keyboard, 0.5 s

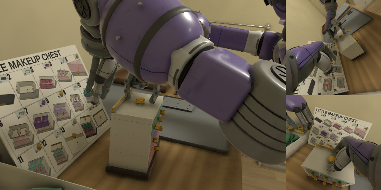R 14 243 711, -10 93 -36, -97 0 26, 32, tips 15 14 125, 15 79 126, 6 44 74, -10 40 66. L -76 197 565, -20 98 2, -12 0 -99, 24, tips 15 -27 124, 21 -66 126, 4 -66 126, -13 -66 121. Base. Camera 426, 3 32 95, 100 -9 0

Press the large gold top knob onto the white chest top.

R> d1 r33 w4 x1
